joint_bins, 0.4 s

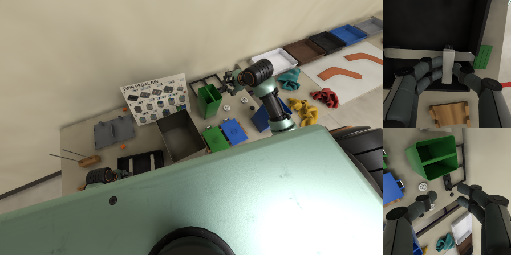R joints 2 33 124 27 -87 18, 519 -330 374, 57 0 -82, 82 0 57, 32, tips 0 -25 146, 12 24 147, -12 24 146. L joints -30 23 105 21 -75 2, 246 340 79, -1 0 -100, -100 7 1, 11, tips 0 15 145, 12 -12 146, -12 -13 146. Torso joints 906. Base. Camera 109 -16 884, 40 -11 -91, -27 -96 0

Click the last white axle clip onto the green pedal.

128 128 128 128 128 128 64 128 128 128 128 128 128 128 128 128 130 124 119 125 134 124 0 128 128 128 128 128 128 128 128 128 128 128 128 128
